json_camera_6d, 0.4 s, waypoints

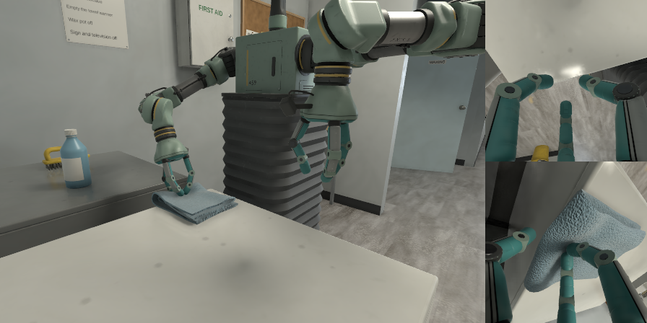R -173 83 748, 29 96 -3, 67 -22 -71, 31, tips 0 -52 147, 7 5 147, -7 6 147. L 146 14 486, -3 96 27, -86 -16 49, 40, tips 0 28 147, 24 -14 146, -24 -14 147. Camera 302, 1 -97 -26
{"right": {"position": [-0.173, 0.083, 0.748], "rotation": [0.685, -0.185, 0.705, 0.669, -0.224, -0.708], "gripper": 0.031, "thumb": [0.000, -0.052, 0.147], "index": [0.007, 0.005, 0.147], "middle": [-0.007, 0.006, 0.147]}, "left": {"position": [0.146, 0.014, 0.486], "rotation": [-0.511, 0.218, -0.831, -0.859, -0.160, 0.486], "gripper": 0.040, "thumb": [0.000, 0.028, 0.147], "index": [0.024, -0.014, 0.146], "middle": [-0.024, -0.014, 0.147]}}

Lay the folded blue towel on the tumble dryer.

{"right": {"position": [-0.179, 0.085, 0.755], "rotation": [0.688, -0.182, 0.703, 0.525, -0.543, -0.655], "gripper": 0.031, "thumb": [0.000, -0.053, 0.147], "index": [0.007, 0.004, 0.146], "middle": [-0.007, 0.004, 0.147]}, "left": {"position": [0.151, 0.007, 0.484], "rotation": [-0.488, 0.222, -0.844, -0.873, -0.142, 0.467], "gripper": 0.040, "thumb": [0.000, 0.029, 0.147], "index": [0.024, -0.014, 0.146], "middle": [-0.024, -0.014, 0.147]}}
